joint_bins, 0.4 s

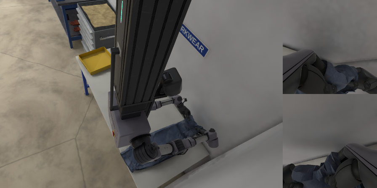R joints 50 -4 43 42 -82 33, 648 -54 1079, -41 82 -40, 78 9 -62, 0, tips 14 43 122, 21 57 125, 5 58 125, -11 51 122, -29 52 109. L joints 29 -3 71 55 -70 52, 626 32 1080, -8 -99 -8, -79 1 61, 0, tips 14 -35 125, 21 -50 125, 5 -49 126, -11 -48 122, -36 -86 110. Torso joints 640. Base. Camera -207 -438 2415, 30 50 -81, 94 -30 16

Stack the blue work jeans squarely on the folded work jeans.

114 130 135 126 121 127 0 128 128 128 128 128 128 128 128 128 128 128 128 128 128 128 116 124 130 123 125 128 1 128 128 128 128 128 128 128 128 128 128 128 128 128 128 128 128 128 128 128
